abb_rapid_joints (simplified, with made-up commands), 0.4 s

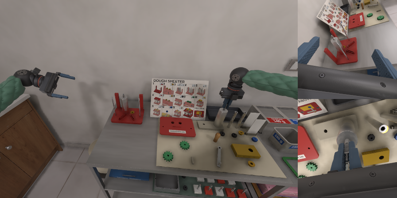R joints 92 82 -99 105 88 -83 40, 661 -616 1063, 0 0 -100, -30 -96 0, 8. L joints 58 51 -48 82 136 -80 72, 848 297 1198, -11 -94 -31, -79 28 -55, 110. Torso joints 792. Base. Camera 149 -20 1567, 79 -16 -59, -20 -98 0
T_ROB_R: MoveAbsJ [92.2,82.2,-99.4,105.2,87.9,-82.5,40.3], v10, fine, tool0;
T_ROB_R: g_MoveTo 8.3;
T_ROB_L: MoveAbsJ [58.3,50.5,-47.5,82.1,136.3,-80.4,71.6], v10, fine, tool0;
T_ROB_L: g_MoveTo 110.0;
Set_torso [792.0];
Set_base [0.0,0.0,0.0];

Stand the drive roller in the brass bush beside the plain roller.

T_ROB_R: MoveAbsJ [94.9,81.1,-95.4,106.4,89.8,-88.8,42.4], v200, fine, tool0;
T_ROB_R: g_MoveTo 0.2;
T_ROB_L: MoveAbsJ [58.2,50.7,-47.4,82.2,136.4,-80.4,71.6], v10, fine, tool0;
